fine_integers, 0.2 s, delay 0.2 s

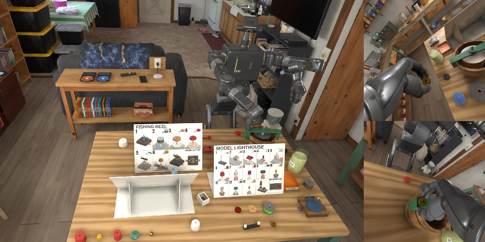R 508 -67 208, -1 2 -100, -86 51 2, 33, tips 15 23 124, 24 70 125, 7 71 126, -10 40 66, -21 39 60. L 422 248 353, 2 0 -100, -100 -5 -2, 19, tips 15 -28 124, 23 -63 125, 6 -62 125, -10 -43 56, -22 -42 51. Base. Camera 1710 -743 1161, -80 15 -58, 14 99 6
50820,-6651,20838,15578,-27270,-335,3301,1484,2264,12403,2410,7050,12506,671,7080,12551,-975,4015,6586,-2144,3881,5954,42203,24824,35342,-22687,21514,-171,1907,1524,-2838,12415,2335,-6267,12511,618,-6222,12521,-1034,-4293,5590,-2208,-4188,5094,0,0,0

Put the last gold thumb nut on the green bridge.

50886,-6841,20894,15621,-27189,-148,3103,1484,2364,12403,2406,6992,12510,671,6780,12451,-981,3988,6617,-2070,3945,5965,42207,24676,35393,-22674,21512,-155,416,1626,-4218,12024,2220,-5501,12253,589,-5722,12300,-1048,-4321,5580,-2152,-4146,5130,8,-3,-1
